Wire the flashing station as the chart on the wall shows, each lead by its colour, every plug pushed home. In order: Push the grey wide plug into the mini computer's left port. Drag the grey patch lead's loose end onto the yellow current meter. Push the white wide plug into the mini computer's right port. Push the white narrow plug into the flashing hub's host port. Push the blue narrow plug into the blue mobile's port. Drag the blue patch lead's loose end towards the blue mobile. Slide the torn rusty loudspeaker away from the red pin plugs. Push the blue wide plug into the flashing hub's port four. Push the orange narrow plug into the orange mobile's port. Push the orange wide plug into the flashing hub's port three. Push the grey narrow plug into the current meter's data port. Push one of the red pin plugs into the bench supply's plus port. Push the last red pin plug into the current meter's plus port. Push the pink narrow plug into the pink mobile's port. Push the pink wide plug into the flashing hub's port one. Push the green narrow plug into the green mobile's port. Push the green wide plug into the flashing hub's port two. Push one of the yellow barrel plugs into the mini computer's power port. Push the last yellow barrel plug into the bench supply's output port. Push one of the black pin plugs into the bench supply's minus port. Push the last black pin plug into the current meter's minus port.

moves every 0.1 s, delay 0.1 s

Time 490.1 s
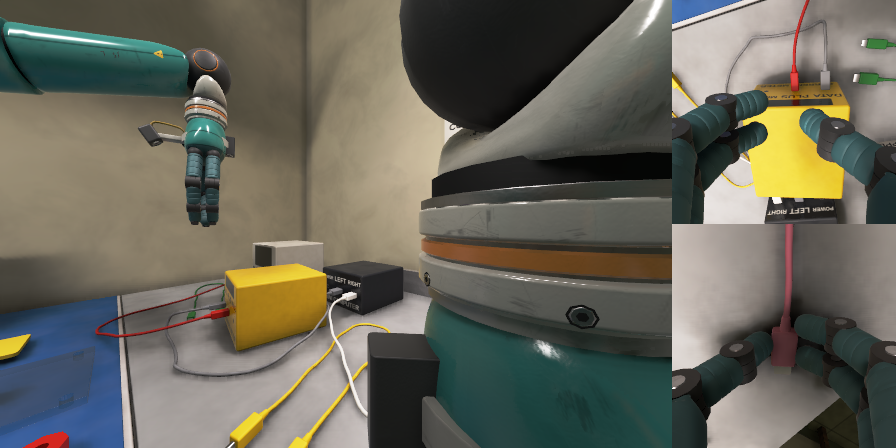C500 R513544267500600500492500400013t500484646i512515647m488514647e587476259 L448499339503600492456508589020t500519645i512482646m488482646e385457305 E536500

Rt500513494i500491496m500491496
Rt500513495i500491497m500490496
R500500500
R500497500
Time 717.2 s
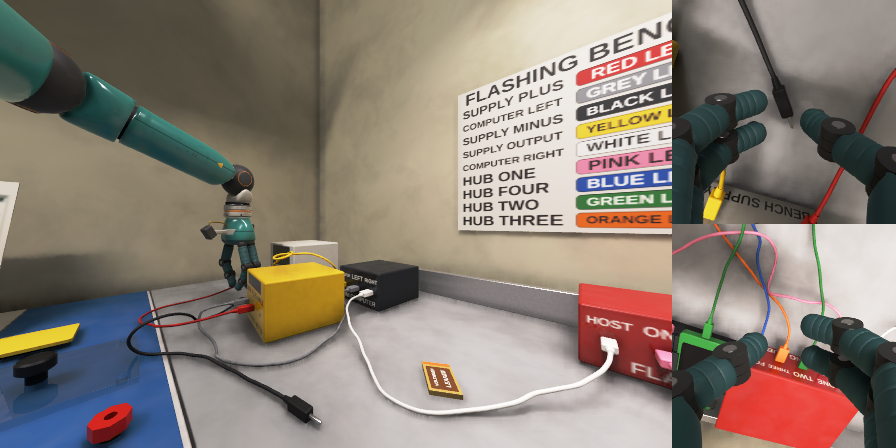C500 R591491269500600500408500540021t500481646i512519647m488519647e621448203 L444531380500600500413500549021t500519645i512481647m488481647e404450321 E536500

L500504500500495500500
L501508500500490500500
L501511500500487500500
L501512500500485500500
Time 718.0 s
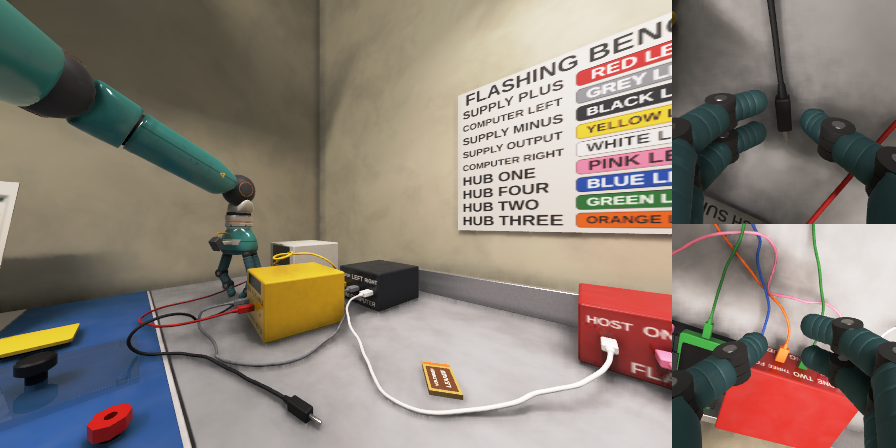C500 R591491269500600500408500540021t500481646i512519647m488519647e621448203 L444538380499600500403499526021t500519645i512481647m488481647e406451322 E536500

L500505500
L500504500
L500503500
L501502500
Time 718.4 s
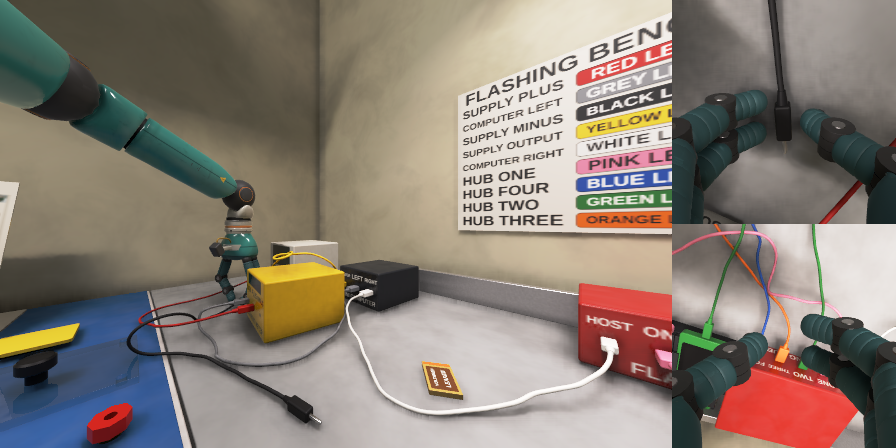C500 R591491269500600500408500540021t500481646i512519647m488519647e621448203 L444540380499600500403500525021t500519645i512481647m488481647e407451323 E536500

hold
L500501500
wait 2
L500501499t500496500i500505500m500505500
hold
L500501499t500496500
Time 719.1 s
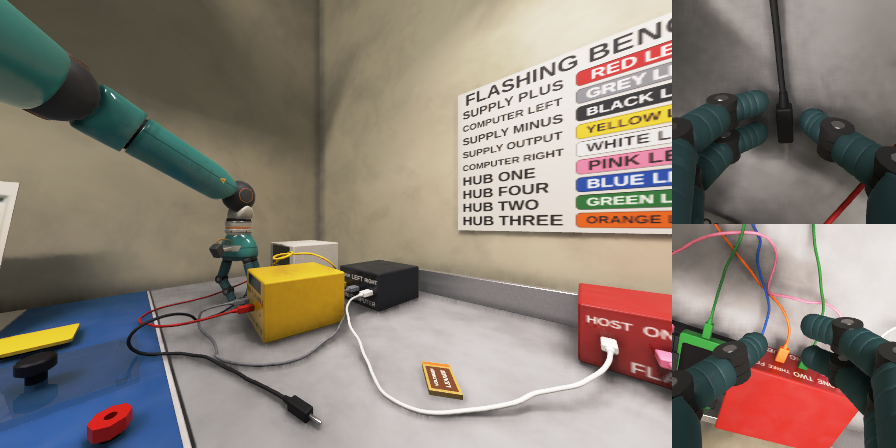C500 R591491269500600500408500540021t500481646i512519647m488519647e621448203 L444540380500600500403500525017t500518645i512483647m488483647e407451323 E536500

Lt500496500i500505500m500505500
Lt500496500i500505500m500505500
Lt500496500
Lt500501500i500505500m500505500
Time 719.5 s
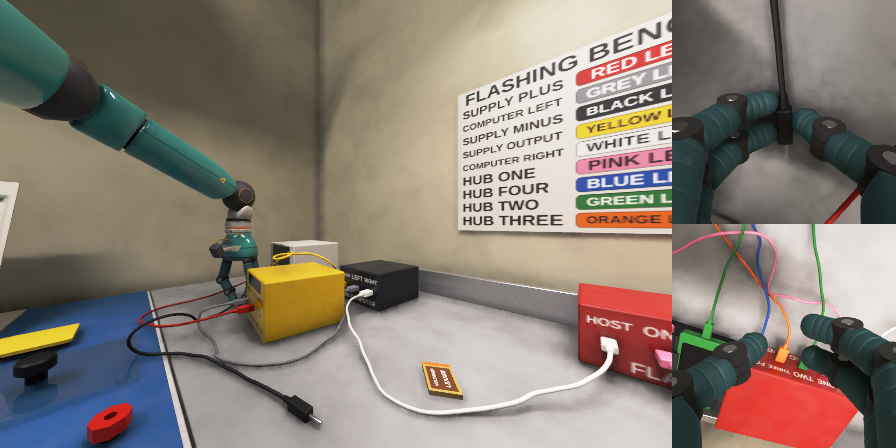C500 R591491269500600500408500540021t500481646i512519647m488519647e621448203 L444540380500600500403500525008t500514645i512488647m488488647e407451323 E536500

Lt500497499i500503499m500502499
Lt500489496i500508497m500507497
Lt500482491i500512494m500511494
Lt500480490i500513494m500513494
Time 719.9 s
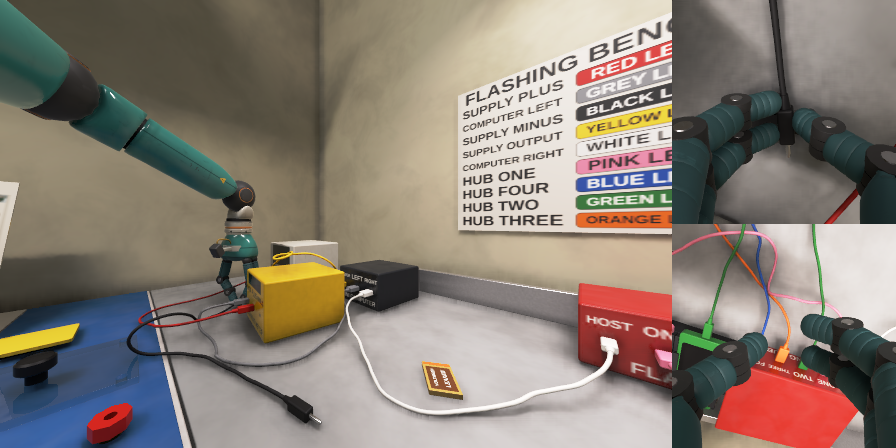C500 R591491269500600500408500540021t500481646i512519647m488519647e621448203 L444540380499600500403499525005t500512645i512490646m488490646e407451323 E536500

L500499500i500514494m500514494
L500495500i500514494
L500492500
L500491499t500482492
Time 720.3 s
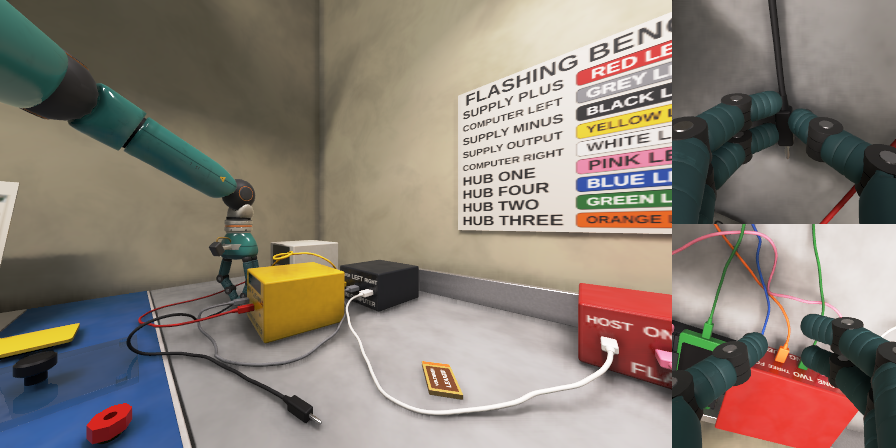C500 R591491269500600500408500540021t500481646i512519647m488519647e621448203 L444539380500600500403500525004t500511644i512491646m488490646e406451323 E536500

L499491500
L499491501
L500494501
hold
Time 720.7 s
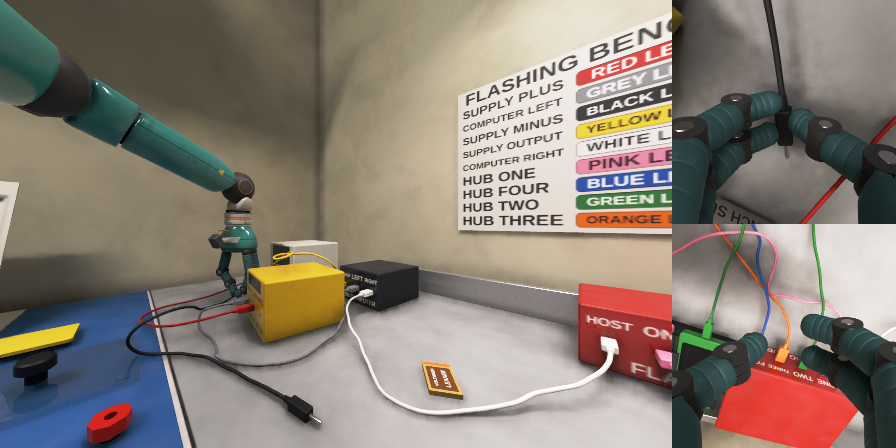C500 R591491269500600500408500540021t500481646i512519647m488519647e621448203 L444535380500600500403500525004t500511645i512490646m488490646e405451322 E536500

hold
hold
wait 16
L501499502500504500500
L502499504499508500500
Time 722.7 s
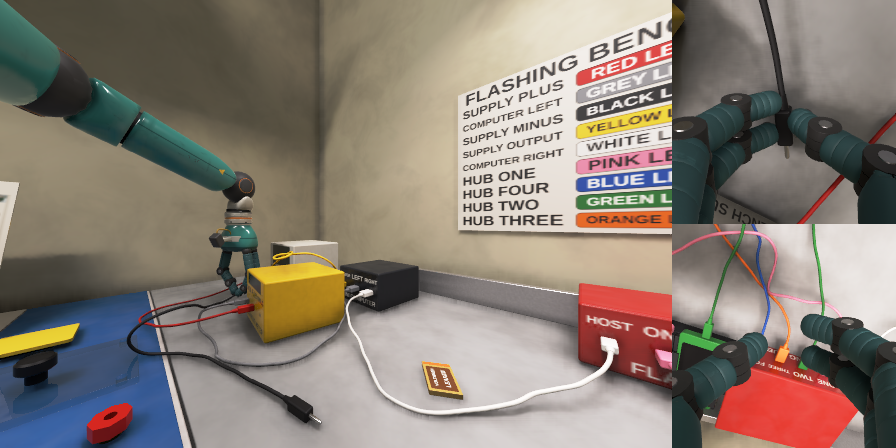C500 R591491269500600500408500540021t500481646i512519647m488519647e621448203 L444535380500600500403500526004t500511645i512490646m488490646e405451322 E536500

L504498507499512499500
L505497509499516499500
L505497509499517500500
L505498509499517500500
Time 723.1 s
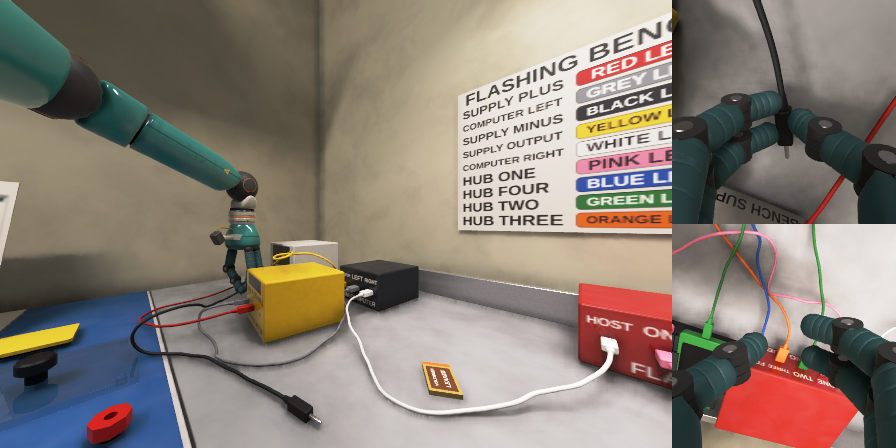C500 R591491269500600500408500540021t500481646i512519647m488519647e621448203 L446534383500600499409501542004t500511645i512490646m488490646e408451324 E536500

L505497510499517500500
L504496509499517500500
L504496509499517500500e512498506
L504497509499517499500
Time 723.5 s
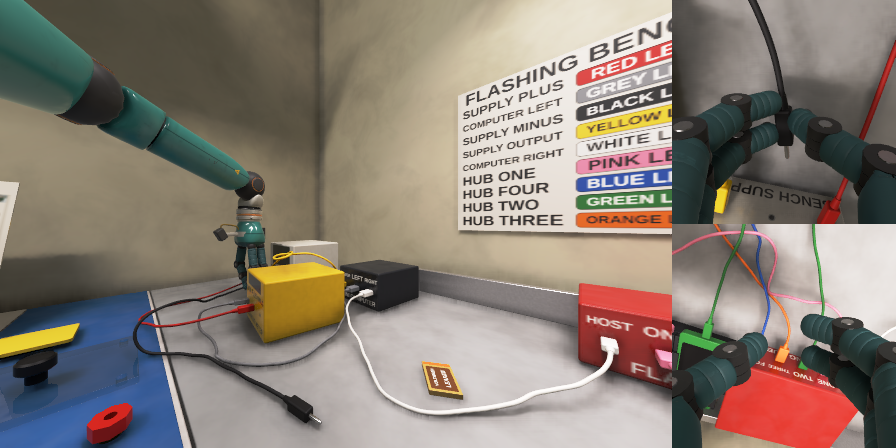C500 R591491269500600500408500540021t500481646i512519647m488519647e621448203 L448533387500600497423502564004t500511645i512490646m488490646e413451327 E536500

L505497509499517499500
L505498509499515500500
L506498510499509500500
L507500511500504500500
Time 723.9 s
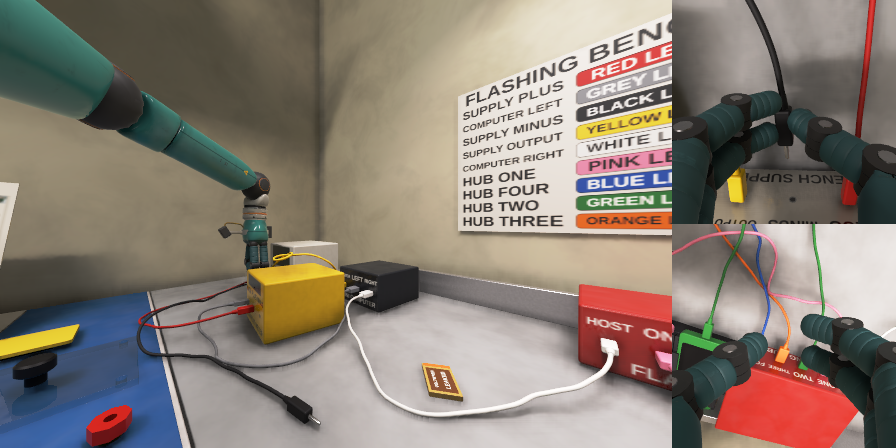C500 R591491269500600500408500540021t500481646i512519647m488519647e621448202 L450532390500600495441504581004t500511645i512490646m488490646e418452329 E536500

L507501510
L507501508
L506500507
L505499506
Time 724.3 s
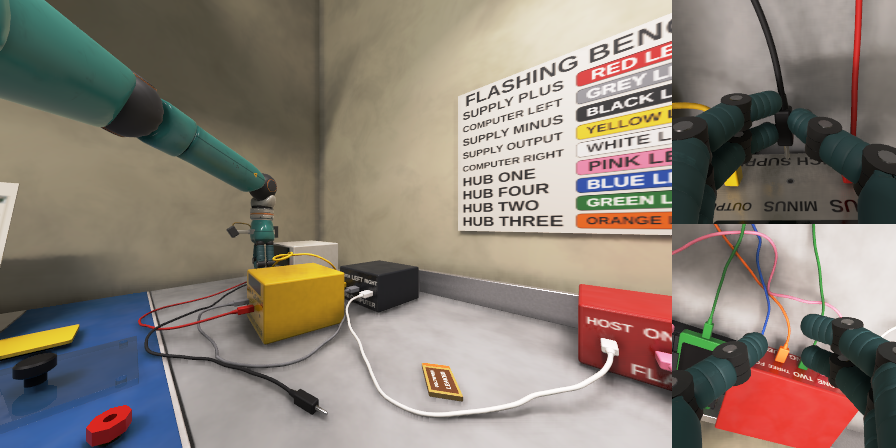C500 R591491269500600500408500540021t500481646i512519647m488519647e621448202 L453532395499600495444504583004t500511645i512490646m488490646e423454332 E536500

L503499503
hold
L500500500
hold
hold
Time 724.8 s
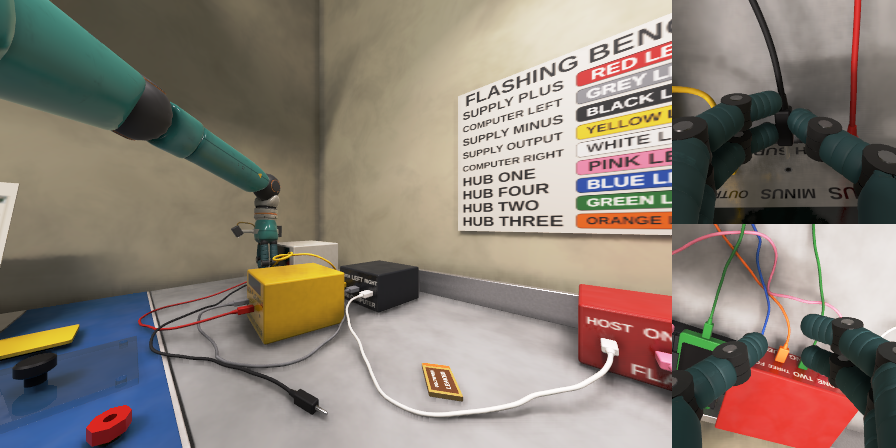C500 R591491269500600500408500540021t500481646i512519647m488519647e621448202 L454532396499600495444504583004t500511645i512490646m488490646e426454333 E536500

L502500501
L504501502
L505501503
L504500503
L503500502
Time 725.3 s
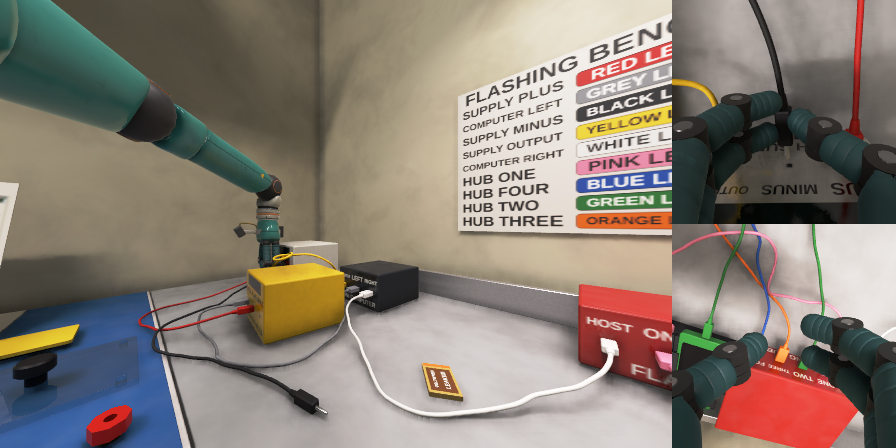C500 R591491269500600500408500540021t500481646i512519647m488519647e621448202 L456532397500600495444504583004t500511645i512490646m488490646e427455334 E536500

hold
hold
hold
L499500501
L498500501
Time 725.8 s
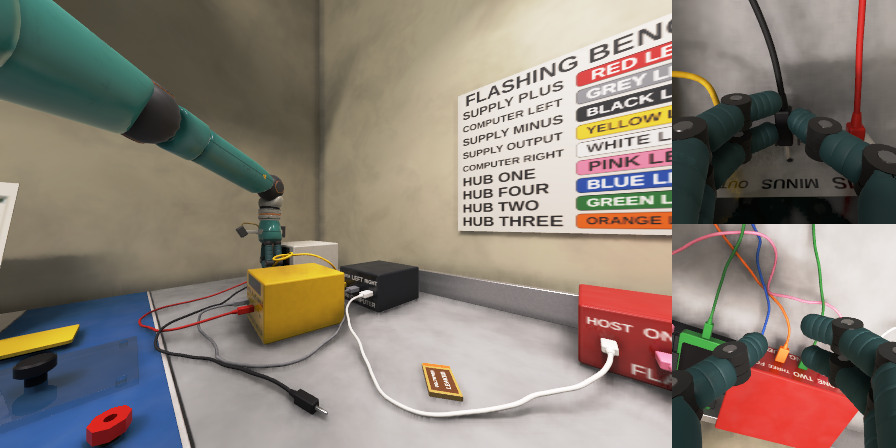C500 R591491269500600500408500540021t500481646i512519647m488519647e621448202 L456532397499600495444504583004t500511645i512490646m488490646e428455334 E536500

L499500501
hold
hold
hold
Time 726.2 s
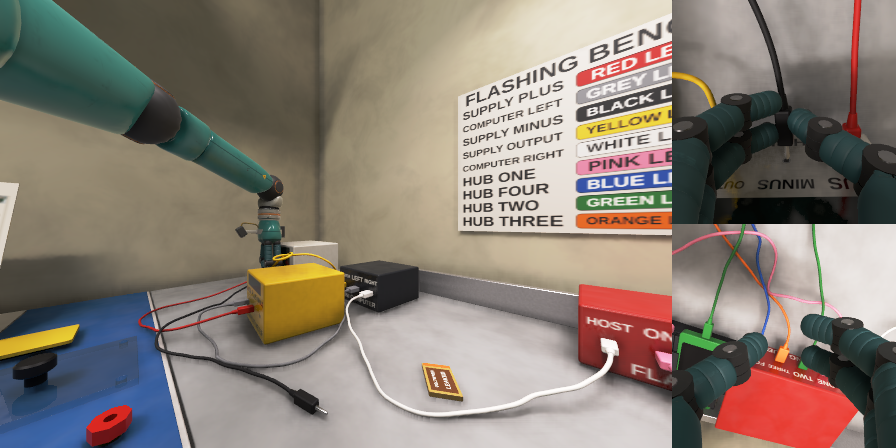C500 R591491269500600500408500540021t500481646i512519647m488519647e621448202 L456532398499600495444504583004t500511645i512490646m488490646e428455334 E536500

hold
L500499500
L501499500
L501499501
L502500502
L502500502
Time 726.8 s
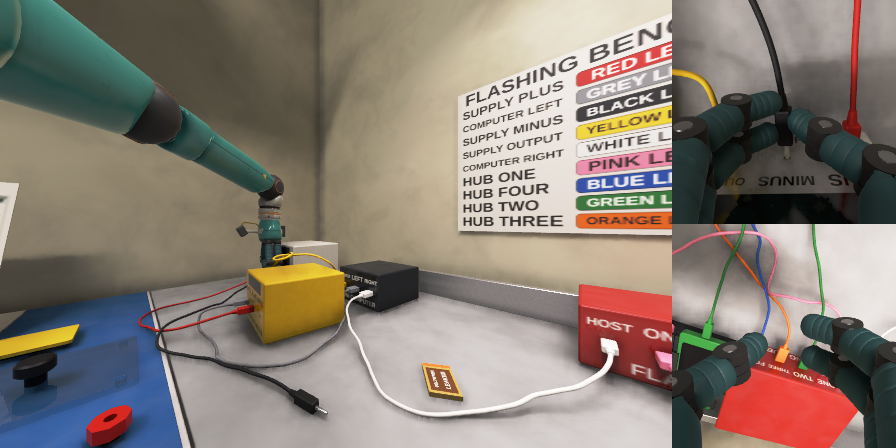C500 R591491269500600500408500540021t500481646i512519647m488519647e621448202 L456532398499600495444504583004t500511645i512490646m488490646e429455334 E536500

hold
hold
hold
L501500501
L502500501
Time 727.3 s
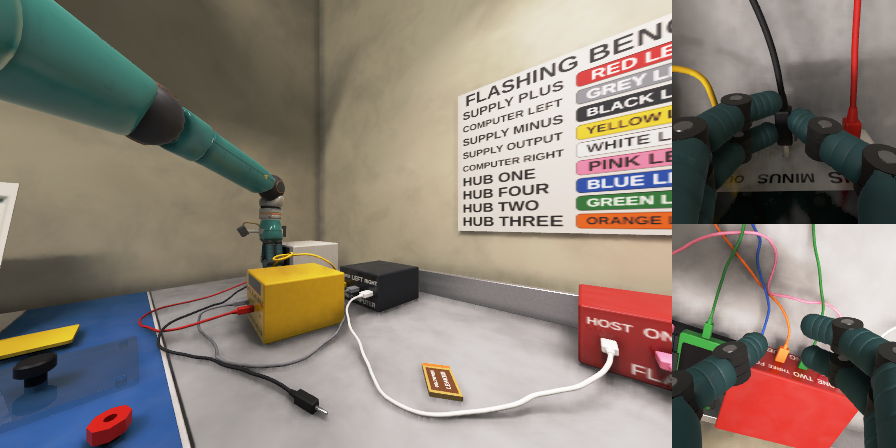C500 R591491269500600500408500540021t500481646i512519647m488519647e621448202 L457532399499600495444504583004t500511645i512490646m488490647e430456334 E536500

L503500502
L503500503
L504500504
L505499505
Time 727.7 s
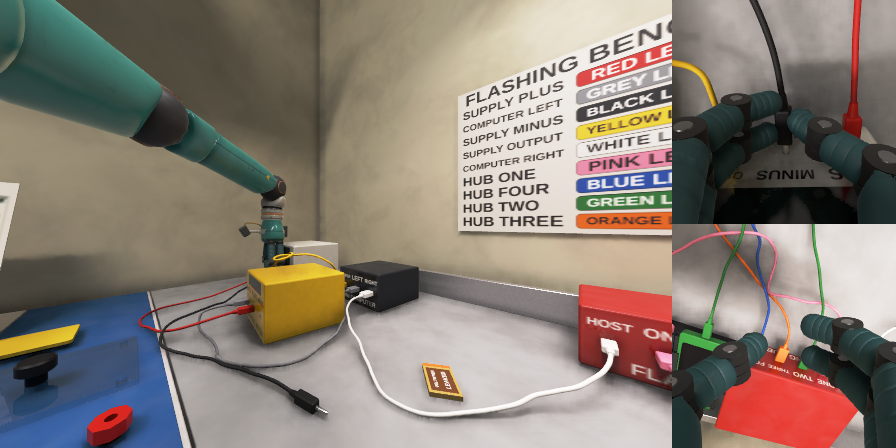C500 R591491269500600500408500540021t500481646i512519647m488519647e621448202 L458532399499600495444504583004t500511645i512490646m488490647e431456335 E536500

L505500505
L505500504
L505500504
hold
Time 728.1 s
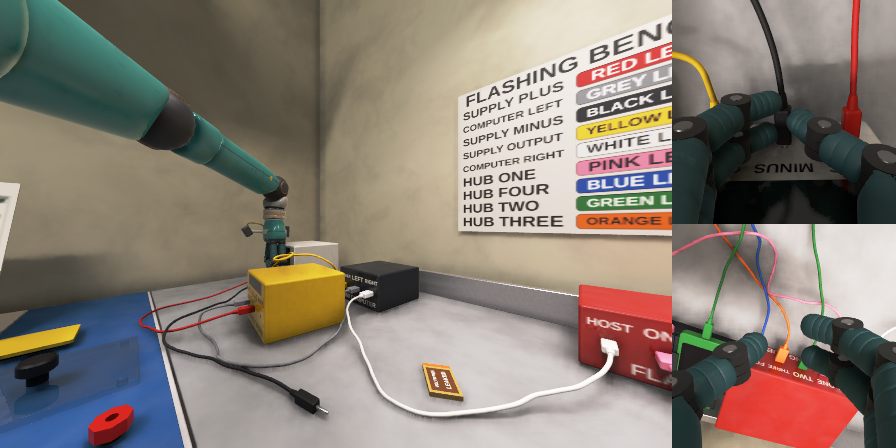C500 R591491269500600500408500540021t500481646i512519647m488519647e621448203 L459532400499600494444504583004t500511645i512490646m488489647e433457336 E536500

hold
hold
hold
hold
L504501503
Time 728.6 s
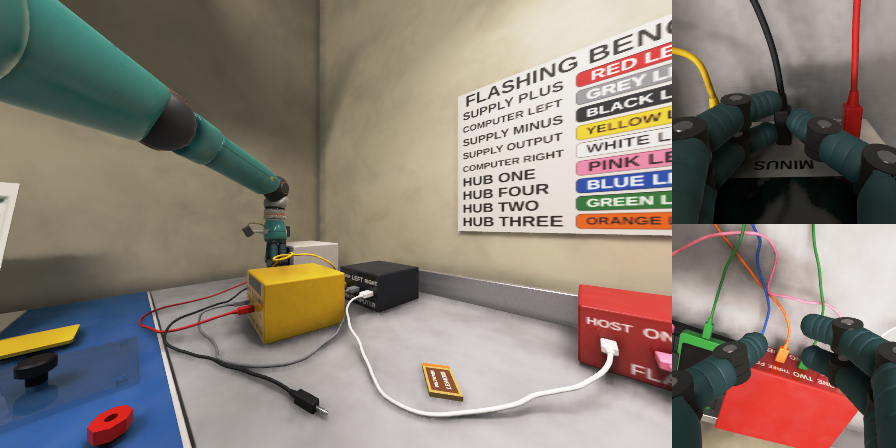C500 R591491269500600500408500540021t500481646i512519647m488519647e621448203 L459532401499600495444504583004t500510645i512490646m488489647e434458336 E536500

L505501503
L506500503
L505500503
hold
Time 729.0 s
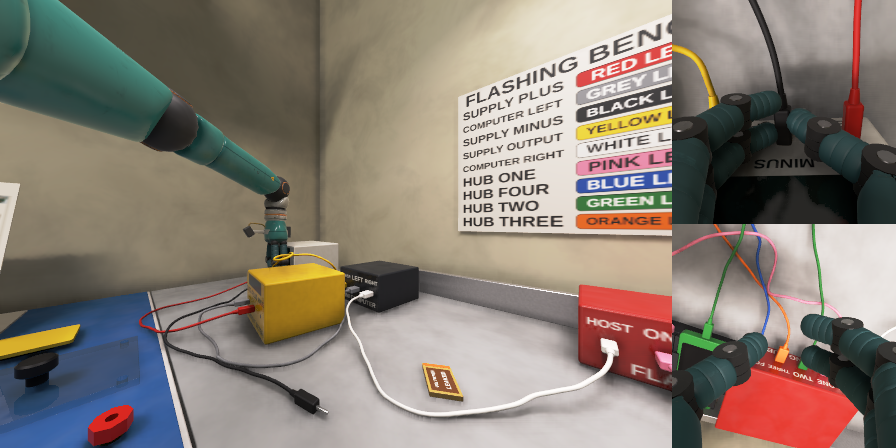C500 R591491269500600500408500540021t500481646i512519647m488519647e621448203 L459532401499600495444504583004t500510645i512490647m488489647e434458336 E536500

hold
L505500503500500500500
L506500504
hold
hold
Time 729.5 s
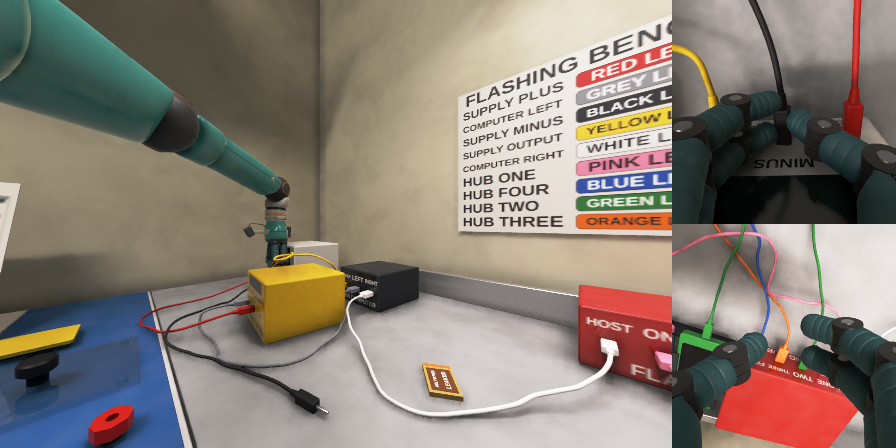C500 R591491269500600500408500540021t500481646i512519647m488519647e621448203 L459532401499600494444504583004t500510645i512490647m488489647e435458336 E536500

L505500502
L503500501
L502499500
L501498500
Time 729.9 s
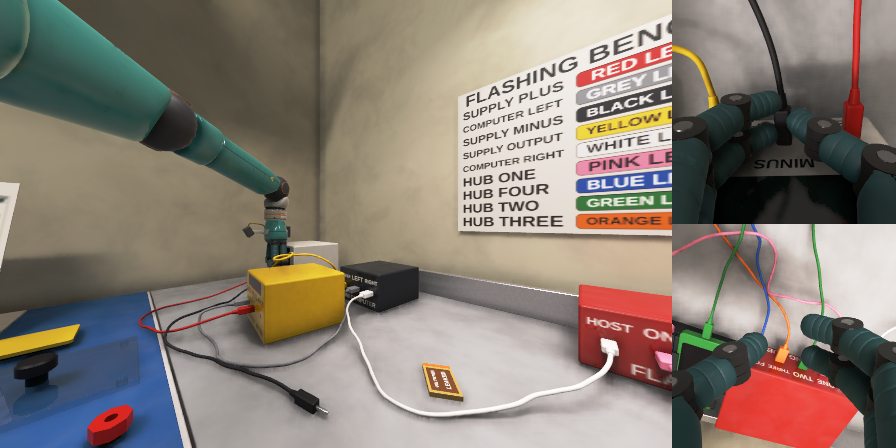C500 R591491269500600500409500540021t500481646i512519647m488519647e621448203 L459532401499600495444504583004t500511645i512490647m488489647e434458336 E536500

L500499499
L499499498
L499499498
hold
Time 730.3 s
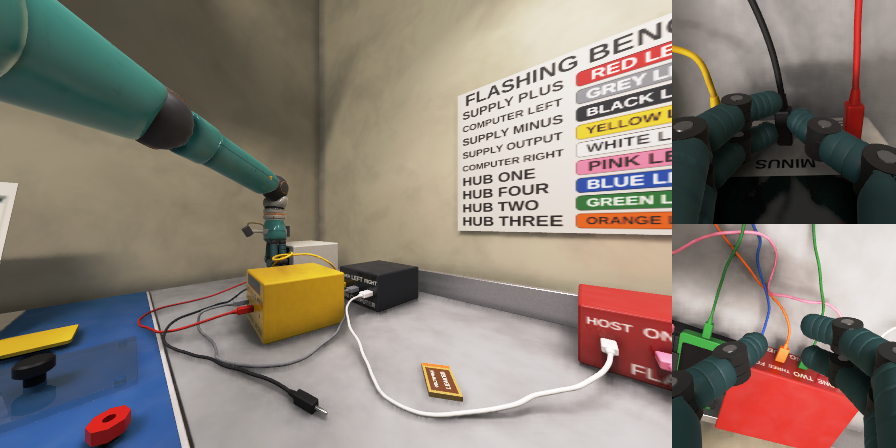C500 R591491269500600500408500540021t500481646i512519647m488519647e621448202 L459532400500600495444504583004t500511645i512490646m488490647e433457335 E536500

hold
L498499498
L497499497
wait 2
L498499498m500515493
Lt500488494i500509496m500510495
L498499499t500499498i500499498m500500498
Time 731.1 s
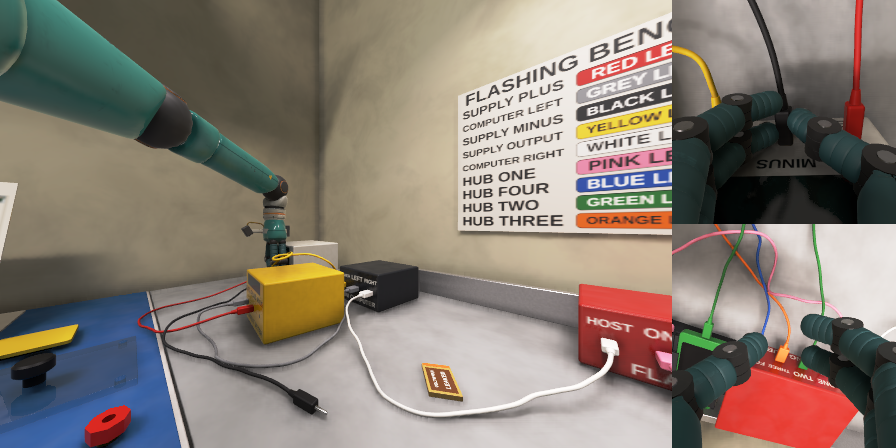C500 R591491269500600500408500540021t500481646i512519647m488519647e621448202 L459532400500600495444504583003t500511645i512491646m488490647e432457335 E536500

Lt500507500i500492500m500493500
L498500499t500508500i500491500m500492500
L499500500t500508501i500492501m500492500
Lt500504501i500496501m500496501
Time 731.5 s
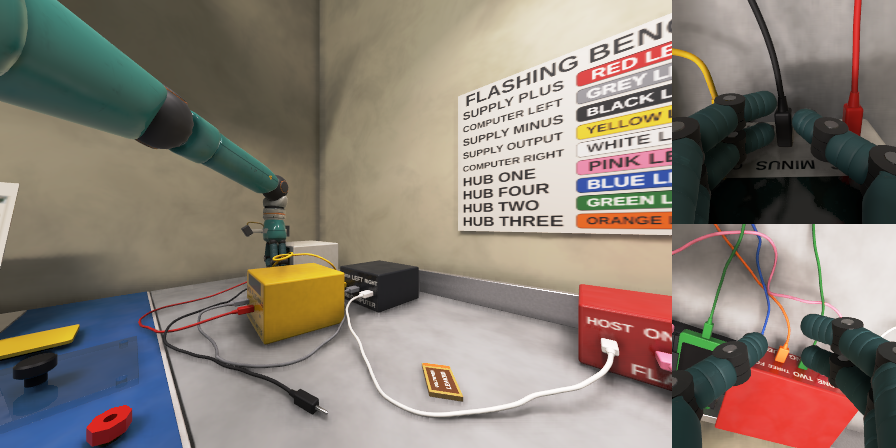C500 R591491269500600500408500540021t500481646i512519647m488519647e621448202 L459532400499600495444504583014t500516645i512485646m488485646e432457335 E536500

Lt500501500m500499500
hold
L500496499t500499500i500501500
L500493498
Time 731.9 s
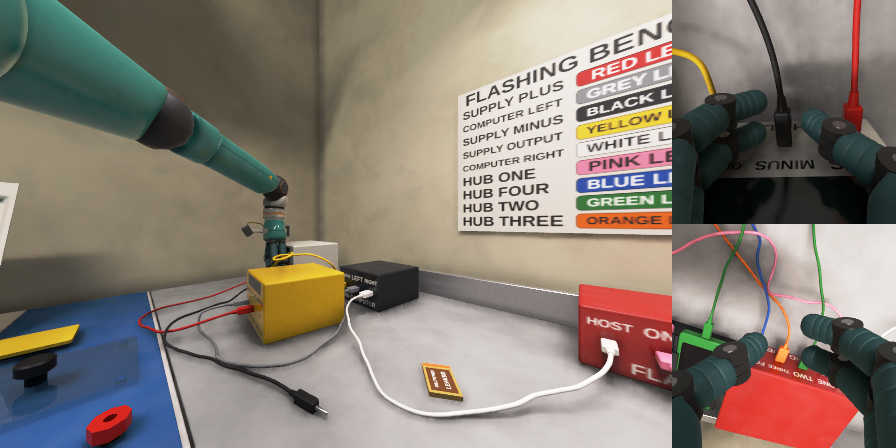C500 R591491269500600500408500540021t500481646i512519647m488519647e621448202 L459532400499600495444504583021t500520645i512481647m488481647e433457335 E536500

L499490499
L498487499
L497479498
L495473496
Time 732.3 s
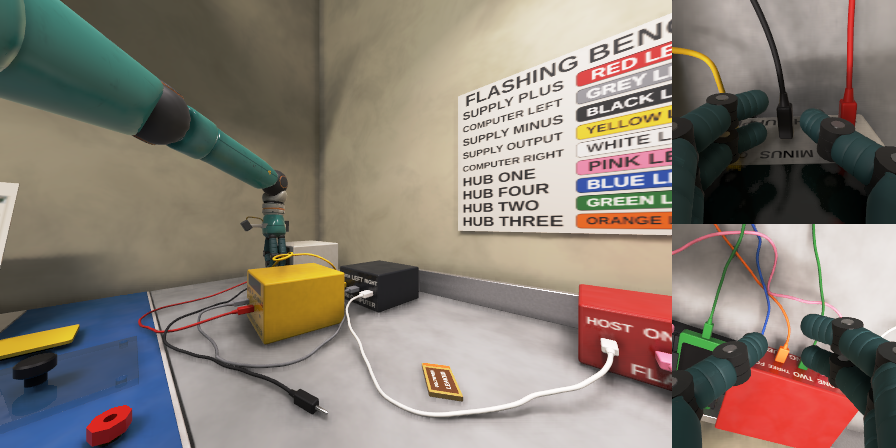C500 R591491269500600500408500540021t500481646i512519647m488519647e621448202 L458527400499600495444504583020t500519645i512482647m488481647e430454334 E536500

L494468495
L495468495e494485494
L495470495e496485494
L496474496
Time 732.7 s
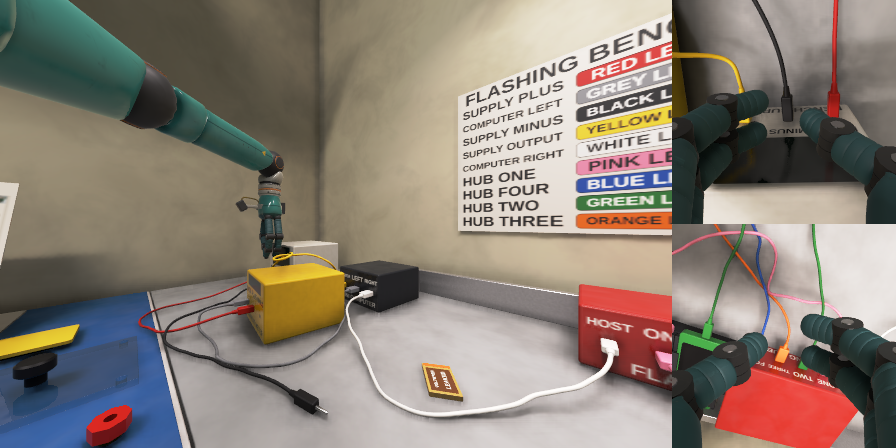C500 R591491269500600500408500540021t500481646i512519647m488519647e621448202 L456514398499600495444504583020t500519645i512482647m488481647e428449332 E536500

L496485498
hold
hold
hold
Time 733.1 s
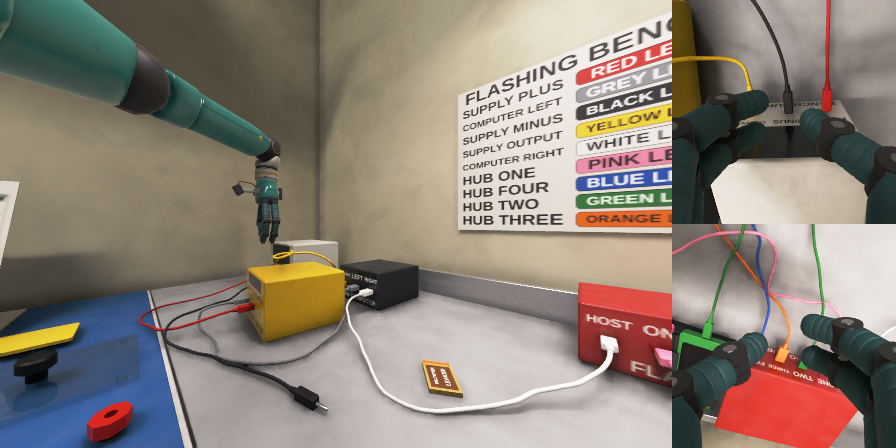C500 R591490269500600500409500540021t500481646i512519647m488519647e621448203 L454507397499600495444504583020t500519645i512482647m488481647e426445331 E536500

L503497494500502500500t500499500i500501500
L505492486501505500500m500501500
L507487475501509500500
L509484466501512499500
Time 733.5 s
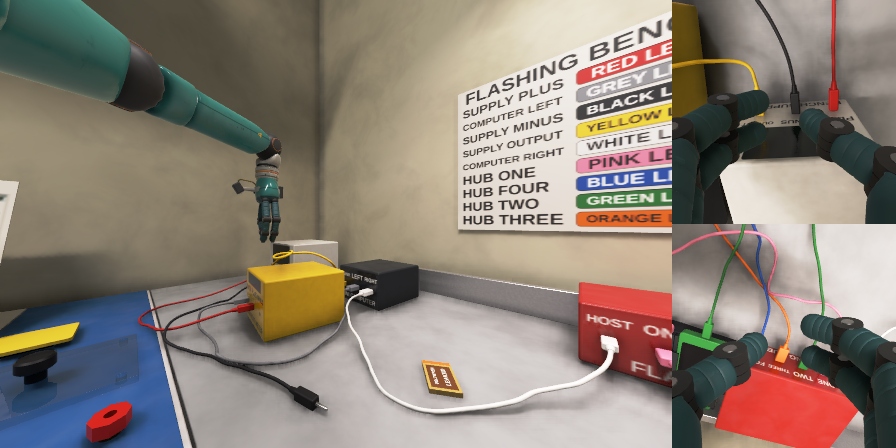C499 R588491267500600500409500541021t500481646i512519647m488519647e618448200 L454504392499600496450503586019t500518645i512483647m488482646e419443327 E536500

L511481460502515499500
L512480458502516500500i500499500
L512482457501516500500t500501500
L512486458501516499500
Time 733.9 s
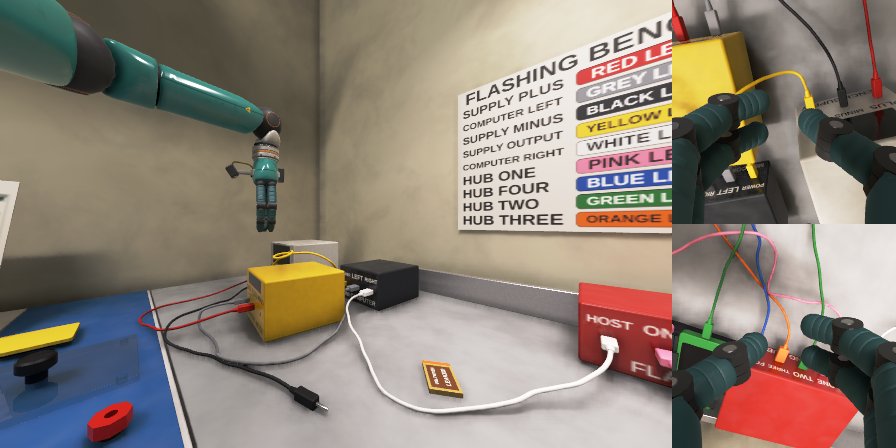C500 R591491269500600500408500540021t500481646i512519647m488519647e621448203 L460497377499600499467501594018t500518645i512483647m488482646e411442322 E536500

L513493460500516499500
L515499461499517500500
L516504461499518500500e494498495
L516507462499518500500
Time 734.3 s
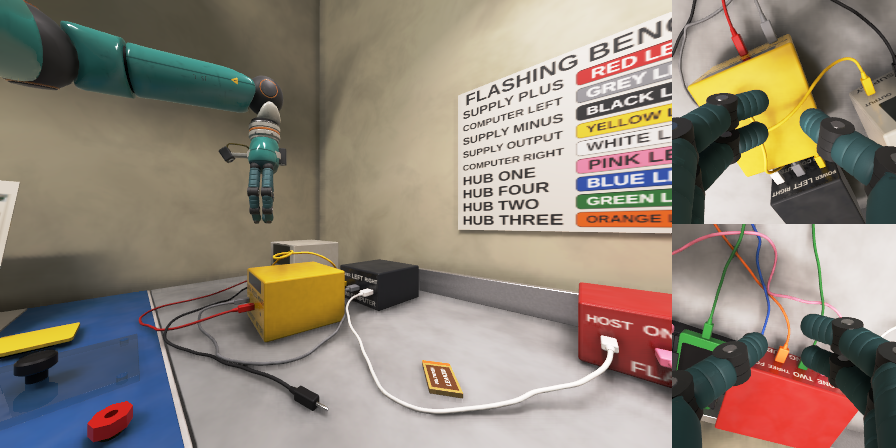C500 R591491269500600500408500540021t500481646i512519647m488519647e621448203 L466493359500600501491499600020t500519645i512482647m488482646e404443318 E536500

L516507462499517500500
L517507461499517500500
L517506460499518500500
L515507460499518500500
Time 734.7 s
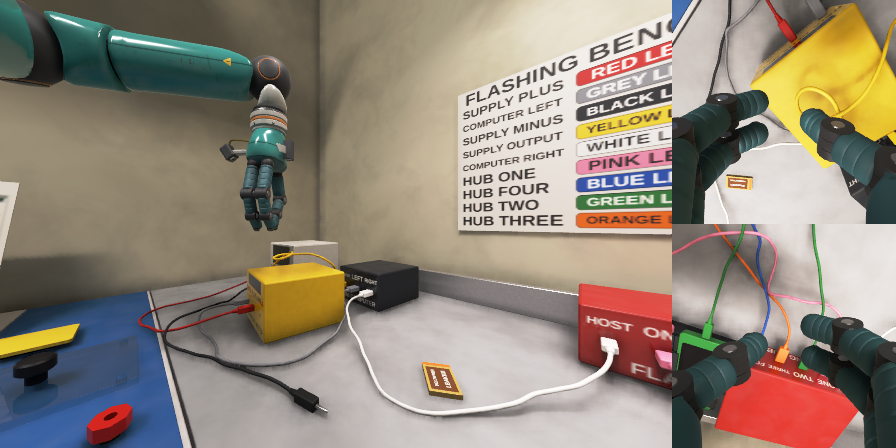C500 R591491269500600500408500540021t500481646i512519647m488519647e621448203 L473497342499600501518499598020t500519645i512482647m488482646e403443317 E536500

L515508462499517499500
L514510465499515499500
L512516472500512500500
L511521479500509500500
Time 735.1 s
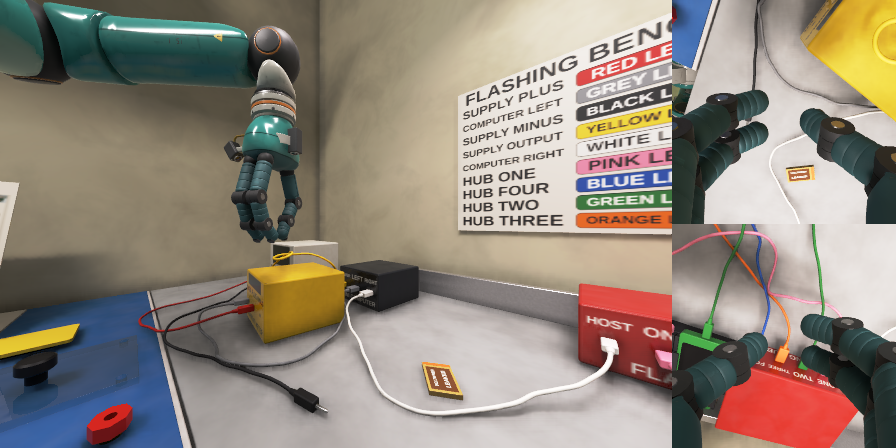C500 R591491269500600500408500540021t500481646i512519647m488519647e621448203 L480500325500600500542500591020t500519645i512482647m488482646e405441318 E536500

L511525483499508500500
L510527485499506500500
L510528487500505499500e515496508
L510528488500506499500
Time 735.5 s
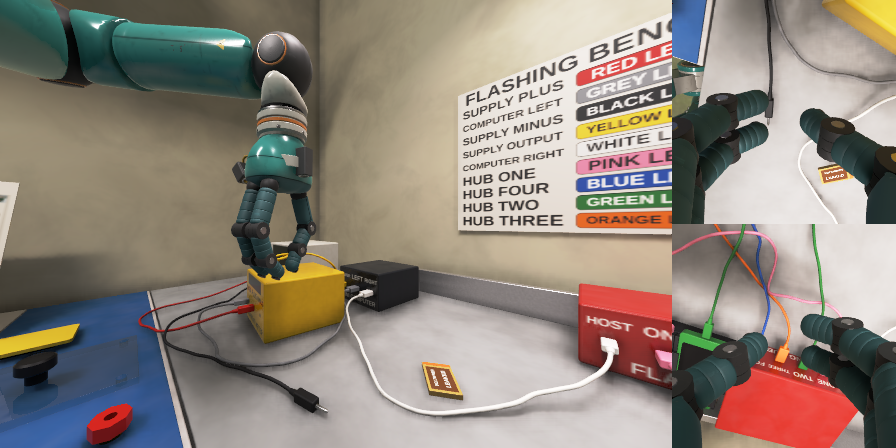C500 R591491269500600500408500540021t500481646i512519647m488519647e621448203 L484511317499600500553500585020t500519645i512482647m488482646e411441322 E536500

L510527487500506500500
L510529487499506500500
L510527488500506499500
L509524489500505499500
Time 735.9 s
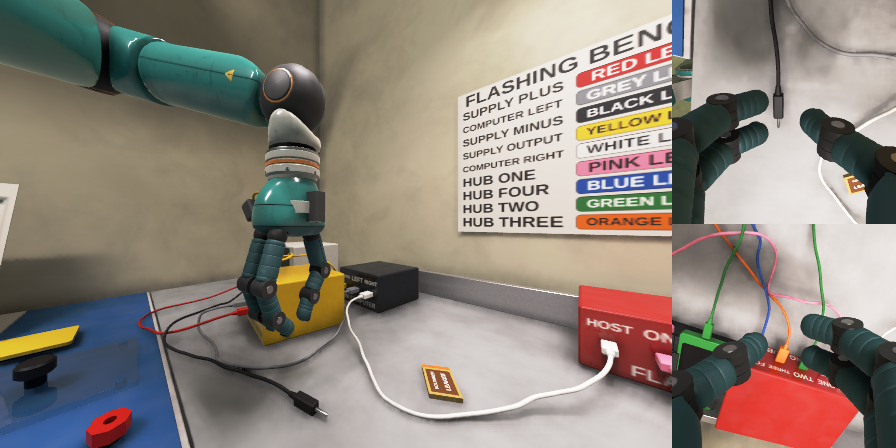C500 R591492269500600500408500540021t500481646i512519647m488519647e621448202 L489524312499600500560500580020t500519645i512482647m488482646e420441326 E536500

L507517492500503500500
L503510495500502500500
L501505498
L500501499
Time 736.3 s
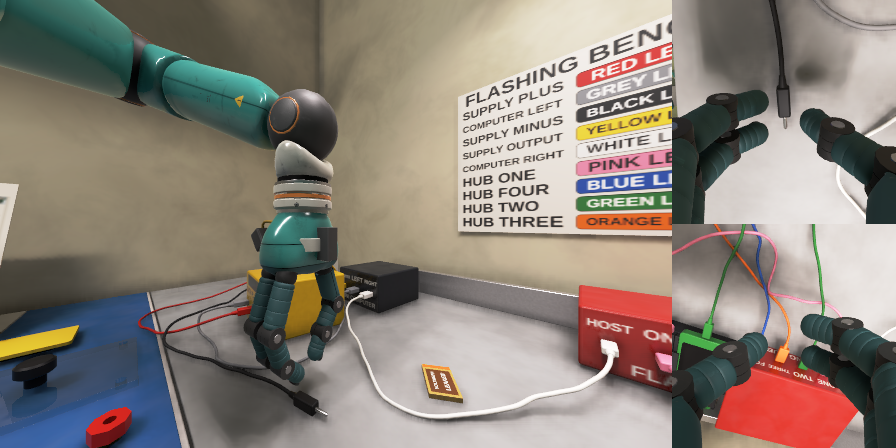C500 R591492269500600500408500540021t500481646i512519647m488519647e621448202 L492532308500600500565500576020t500519645i512482647m488482646e427443330 E536500

hold
hold
L499504500e502498500
L499509500
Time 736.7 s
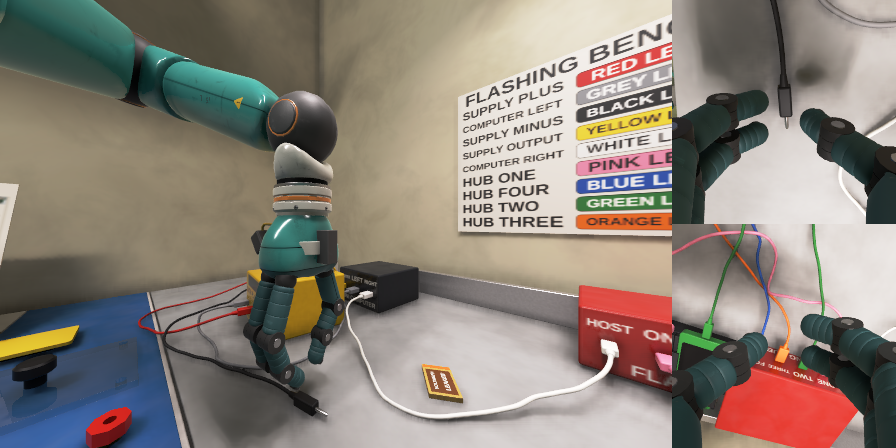C500 R591492269500600500408500540021t500481646i512519647m488519647e621448202 L492533308500600500565500576020t500519645i512482647m488482646e428443330 E536500

L499512500500499500500
L499514500
L499512500
L499510500
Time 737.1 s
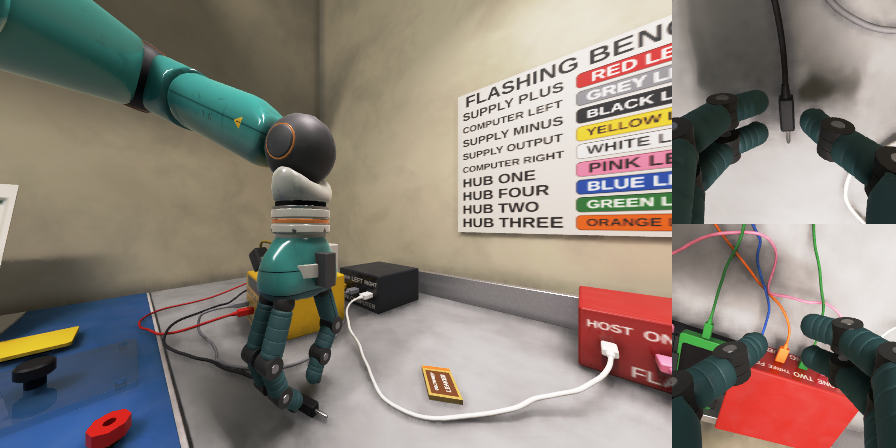C500 R591492269500600500409500540021t500481646i512519647m488519647e621448202 L491538308500600500564500577020t500519645i512482647m488482646e429444331 E536500

L500507500
L501504500
L500503500
L500503500
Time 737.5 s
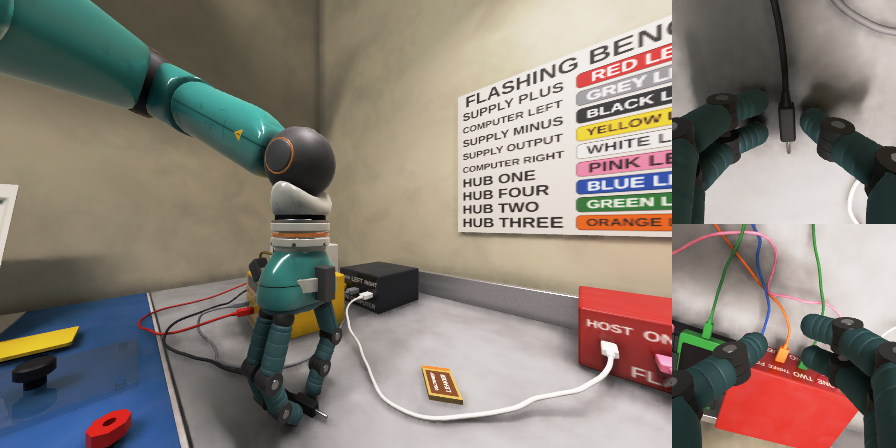C500 R591492269500600500408500540021t500481646i512519647m488519647e621448202 L491541308500600500564500577020t500519645i512482647m488482646e431446332 E536500

hold
hold
L500501501t500496500i500504500m500504500
Lt500495500i500505500m500505500
L500501501i500505500
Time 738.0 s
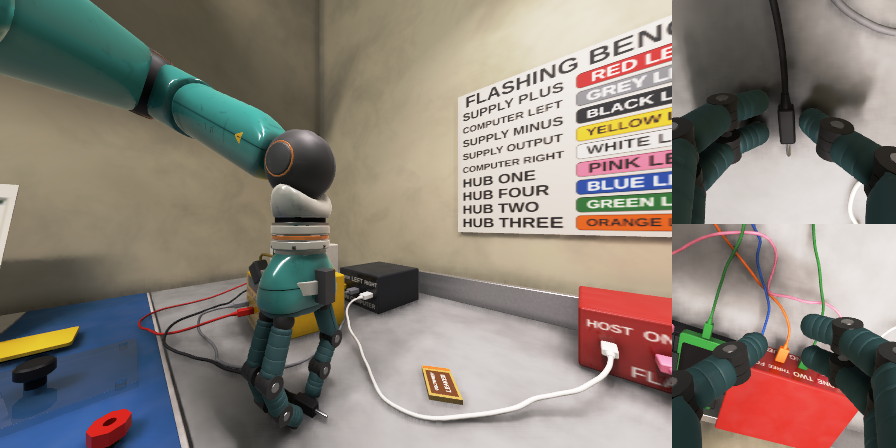C500 R591492269500600500408500540021t500481646i512519647m488519647e621448202 L491542308500600500564500577017t500517645i512483647m488484647e431446332 E536500

L500501501t500495500i500505500m500505500
Lt500495500i500505500m500505500
Lt500495500i500505500m500505500
Lt500499500i500501500m500501500
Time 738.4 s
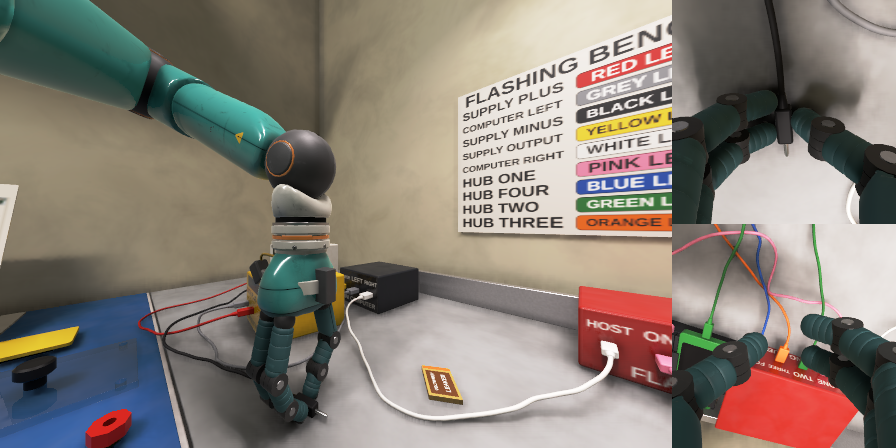C500 R591492269500600500408500540021t500481646i512519647m488519647e621448202 L491541308500600500564500577008t500513646i512488647m488489647e431446332 E536500

Lt500492496i500506497m500505497
Lt500485493i500511495m500511495
Lt500481490i500515493m500514493
L500500500m500515494
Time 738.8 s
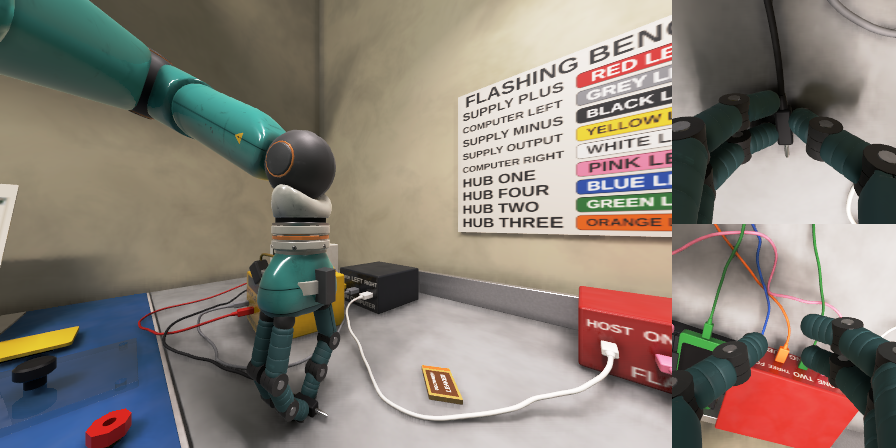C500 R591492269500600500408500540021t500481646i512519647m488519647e621448202 L491542308500600500564500577005t500511645i512489646m488490646e431446332 E536500

L500498500t500482491
L500494500
L500491500
L500490500
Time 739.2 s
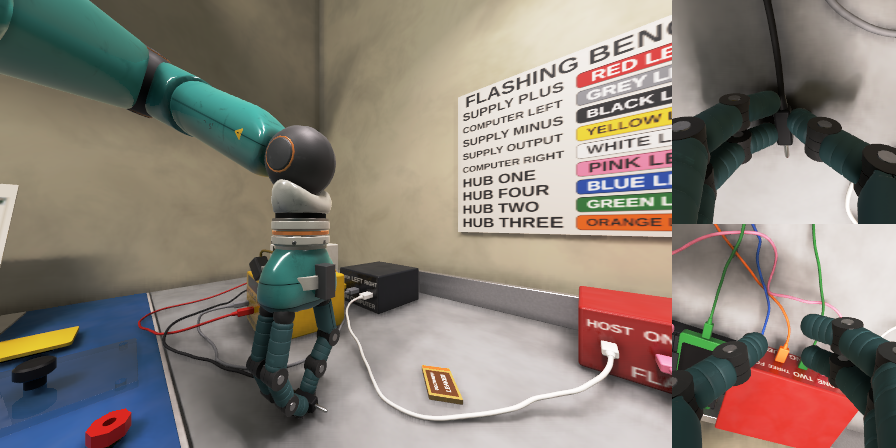C500 R591492269500600500408500540021t500481646i512519647m488519647e621448202 L491540308500600500564500577004t500511645i512489646m488490647e430446332 E536500

L501491500
L501493500
L500496501
hold
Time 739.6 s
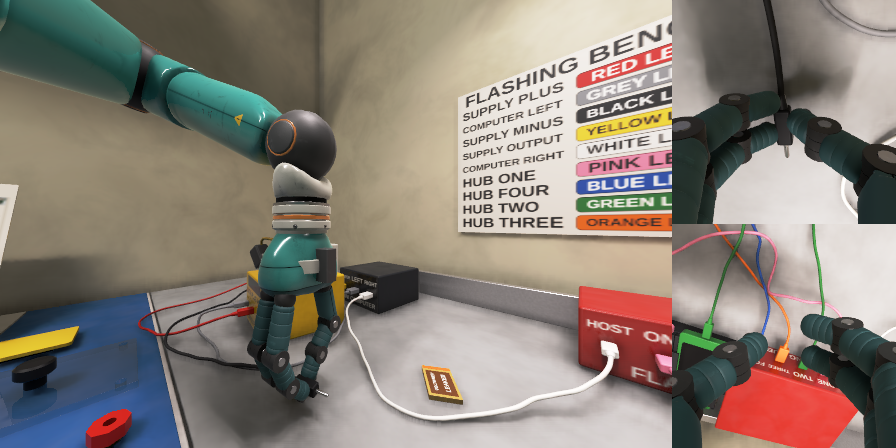C500 R591492269500600500408500540021t500481646i512519647m488519647e621448202 L492536308500600500564500577004t500511645i512489646m488490647e429444331 E536500

hold
hold
hold
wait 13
R493498506503497500500t500505500i500495500m500494500 L496497502500498500500
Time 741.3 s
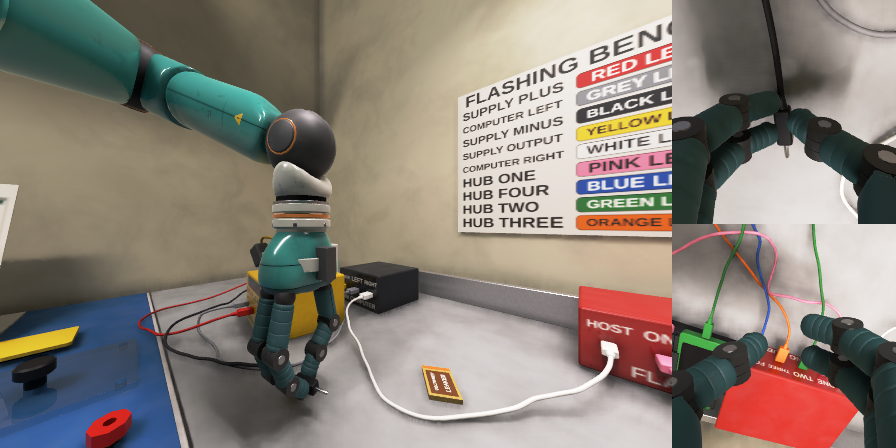C500 R591492269500600500408500540021t500481646i512519647m488519647e621448202 L491536308500600500564500577004t500511645i512489646m488490647e428444331 E536500

R484496514506494499500 L491494504500497500500
R476494521509491498500t500505500i500495500 L486489508500496500500
R471493526511488498500t500505500i500495500m500494500 L482486512500495500500
R468493528512487498500t500505500i500495500m500494500 L479485513500495500500
